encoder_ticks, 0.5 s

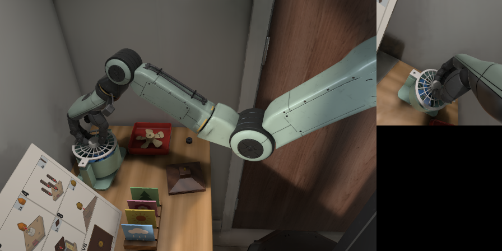R joints 16 35 83 5 -81 -8, 764 -162 877, 0 0 -100, 99 -13 0, 23, tips 19 34 149, 31 77 150, 8 76 150, -13 51 69. Torso joints 581. Base. Camera 468 411 1426, 3 -76 -65, -100 -4 0
2235,2445,2987,2110,1127,1959,23,19,34,149,31,77,150,8,76,150,-13,51,69,581,0,0,2048

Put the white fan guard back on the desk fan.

2237,2445,2984,2111,1130,1957,8,20,40,148,30,72,149,8,74,149,-13,51,69,581,0,0,2048
